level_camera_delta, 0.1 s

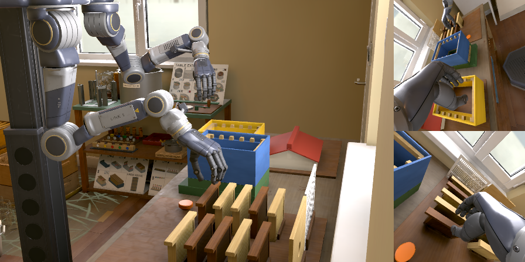R 20 466 1145, 6 100 -2, 95 -7 -31, 29, tips 15 25 124, 21 68 126, 4 69 125, -13 69 121, -27 72 110. L 5 363 1700, 1 100 -1, -13 1 99, 29, tips 15 -25 124, 21 -69 126, 4 -69 126, -12 -69 121, -28 -71 109. Base. Camera 605, -1 28 96, 100 2 0

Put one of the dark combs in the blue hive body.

R499506497500503499499t501500500m500501500r500500500l500500500 L497500505500499500499t500500500i500500500m500500500r500500500l500500500 B500500500
